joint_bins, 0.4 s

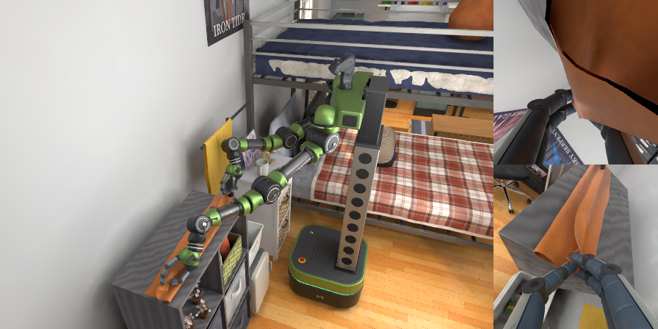R joints -52 67 39 33 -102 11, 489 472 969, 12 74 -66, 76 36 54, 0, tips 0 -6 145, 12 1 147, -12 2 147. L joints 61 66 32 -33 -62 -16, 464 1039 982, 41 86 -29, -71 10 -69, 0, tips 0 4 146, 12 -3 147, -12 -3 147. Torso joints 468. Camera -140 1653 1985, 33 -77 -54, -93 -38 -3

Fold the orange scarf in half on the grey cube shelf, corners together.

128 129 125 128 129 127 0 128 107 140 128 148 137 128 148 138 128 128 127 128 129 129 0 128 150 141 128 109 138 128 108 138 128
